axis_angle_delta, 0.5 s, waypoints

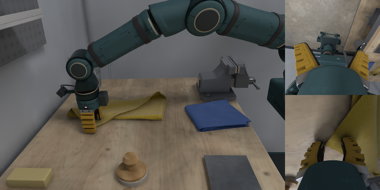R 175 -817 916, -12 0 -99, -99 1 12, 44. L 465 -9 1142, 0 0 -100, 0 -100 0, 87. Camera 824 -586 1301, -91 -10 -41, -9 99 -5

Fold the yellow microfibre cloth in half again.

right position: -1.1 0.0 -0.3; rotation: 0.91 0.32 0.26 0.3; gripper: 1.2
left position: 0.0 0.0 0.0; gripper: 8.7
